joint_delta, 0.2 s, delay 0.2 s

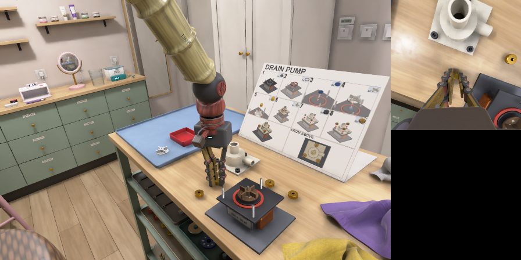R joints -7 26 33 88 0 33 -16, 608 77 21, 1 0 -100, 41 -91 0, 12. Torso joints 255. Camera 209 -385 466, 54 73 -42, 77 -63 -11

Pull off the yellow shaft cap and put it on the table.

R500500500500499501500512
